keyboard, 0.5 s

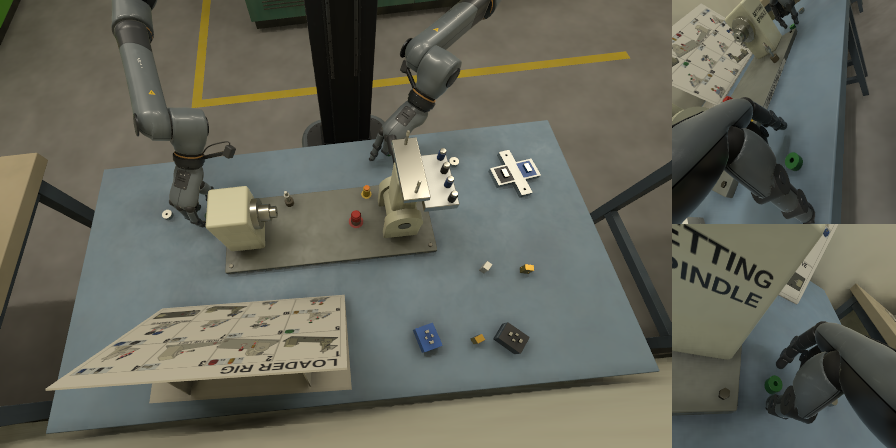R -367 726 352, -1 100 -4, -38 -5 -93, 22, tips 17 20 124, 26 74 126, 6 44 75, -13 40 66. L 103 725 529, -4 100 -2, 73 4 68, 69, tips 17 13 122, 29 -101 125, 6 -44 75, -13 -40 66. Base. Camera 752, -5 92 40, 100 5 0

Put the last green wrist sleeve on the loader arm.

R> z47 thumb 0 -29 -3 index 3 26 -3
